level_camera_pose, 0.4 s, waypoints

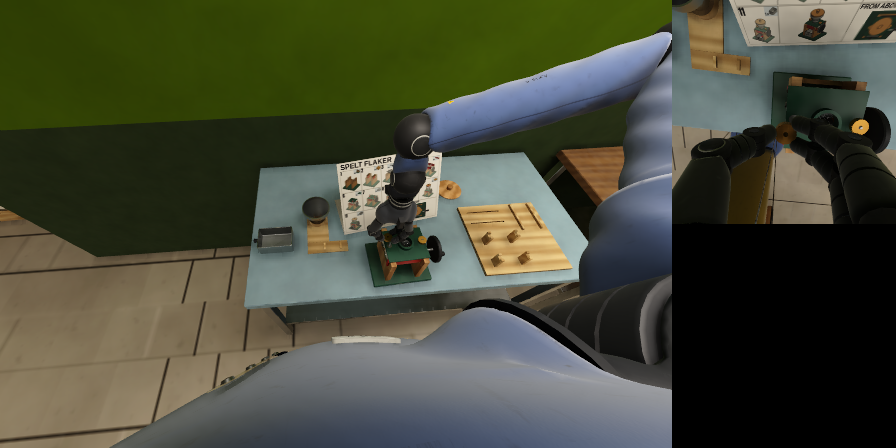R 162 683 395, 0 100 -1, 99 0 14, 17, tips 0 -21 176, 15 19 178, -15 19 178. Base. Camera 895, 0 84 54, 100 0 0
R540671349500600499599500514017t500500500i500500500m500500500 B500500500

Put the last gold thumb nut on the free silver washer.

R544673350500600500599500514002t500508497i500492497m500494498
